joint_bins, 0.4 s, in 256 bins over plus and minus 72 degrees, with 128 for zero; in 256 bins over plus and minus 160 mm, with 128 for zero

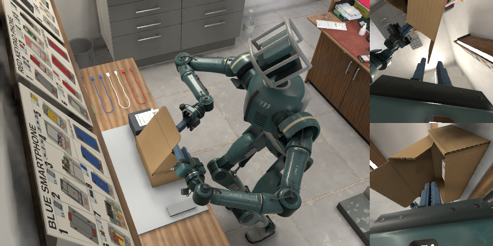R joints 76 45 -90 136 -5 -67 -4, 477 -46 121, 90 42 -14, -13 -6 -99, 3. L joints 83 51 -74 79 -11 65 64, 530 138 235, -1 -100 0, 81 -1 59, 28. Torso joints 306. Base. Camera 889 973 1359, -28 -62 -73, -92 38 3

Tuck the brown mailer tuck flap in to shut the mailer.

127 127 128 125 127 130 128 0 128 123 128 131 126 121 128 36 128 128 128 128
